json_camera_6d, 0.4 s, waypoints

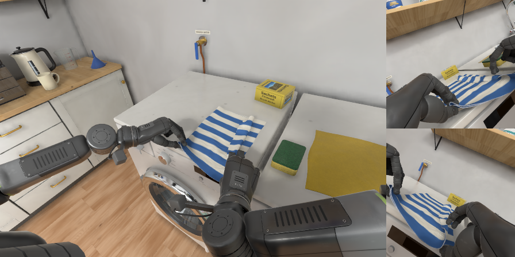R 101 116 497, 13 21 97, 32 -93 16, 40, tips 15 19 124, 24 74 126, 6 74 125, -10 40 66, -22 39 60. L -36 45 572, 67 47 57, -60 79 6, 0, tips 15 -39 126, 23 -50 125, 8 -49 127, -10 -43 56, -22 -42 51. Head 36 32. Camera 426, -9 -77 -63
{"right": {"position": [0.101, 0.116, 0.497], "rotation": [-0.937, -0.295, 0.186, 0.324, -0.933, 0.158], "gripper": 0.040, "thumb": [0.015, 0.019, 0.124], "index": [0.024, 0.074, 0.126], "middle": [0.006, 0.074, 0.125], "ring": [-0.010, 0.040, 0.066], "little": [-0.022, 0.039, 0.060]}, "left": {"position": [-0.036, 0.045, 0.572], "rotation": [0.423, 0.380, -0.822, -0.605, 0.794, 0.056], "gripper": 0.000, "thumb": [0.015, -0.039, 0.126], "index": [0.023, -0.050, 0.125], "middle": [0.008, -0.049, 0.127], "ring": [-0.010, -0.043, 0.056], "little": [-0.022, -0.042, 0.051]}, "head": [0.634, 0.552]}

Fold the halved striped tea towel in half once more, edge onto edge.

{"right": {"position": [0.088, 0.108, 0.510], "rotation": [-0.937, -0.295, 0.186, 0.324, -0.933, 0.157], "gripper": 0.040, "thumb": [0.015, 0.020, 0.124], "index": [0.024, 0.074, 0.126], "middle": [0.006, 0.074, 0.125], "ring": [-0.010, 0.040, 0.066], "little": [-0.021, 0.039, 0.060]}, "left": {"position": [-0.036, 0.045, 0.572], "rotation": [0.423, 0.381, -0.822, -0.605, 0.794, 0.057], "gripper": 0.000, "thumb": [0.017, -0.062, 0.117], "index": [0.022, -0.042, 0.121], "middle": [0.005, -0.038, 0.120], "ring": [-0.010, -0.043, 0.056], "little": [-0.021, -0.041, 0.052]}, "head": [0.632, 0.552]}
